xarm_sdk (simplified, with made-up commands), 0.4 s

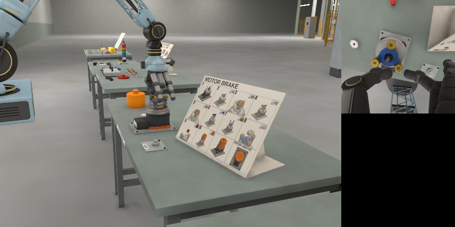R 680 151 171, 0 0 -100, 6 -100 0, 26, tips 0 -25 158, 30 116 164, 0 24 160, -30 118 162. Base. Camera 186 -1097 472, 40 87 -28, 91 -42 0
arm.set_servo_cartesian([679.8, 150.7, 171.5, -179.7, 0.1, 3.5])
arm.set_gripper_position(143)
arm.move_thumb(0.0, -25.5, 158.2)
arm.move_index(30.3, 115.8, 164.2)
arm.move_middle(0.0, 23.5, 160.3)
arm.move_ring(-30.3, 118.4, 162.2)
base.move(0.0, 0.0, 0.0)

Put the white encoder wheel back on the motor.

arm.set_servo_cartesian([697.0, 201.2, 200.6, -179.9, 0.0, 38.5])
arm.set_gripper_position(241)
arm.move_thumb(0.0, -34.7, 158.2)
arm.move_index(30.3, 124.7, 157.1)
arm.move_middle(0.0, 32.4, 160.5)
arm.move_ring(-30.3, 124.3, 157.2)
base.move(0.1, 0.0, 0.0)
